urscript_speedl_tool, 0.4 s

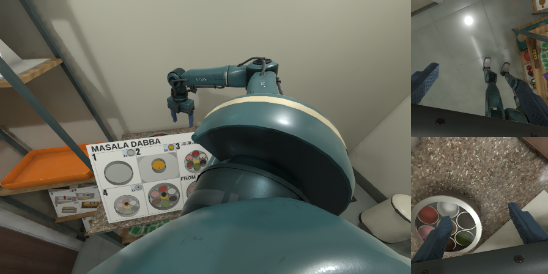R -108 421 558, -1 100 0, 90 1 -44, 80. L -508 177 -218, 0 100 0, 41 0 91, 110. Base. Head -66 43. Camera 1440, 0 68 73, 100 0 0

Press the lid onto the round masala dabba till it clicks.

halt
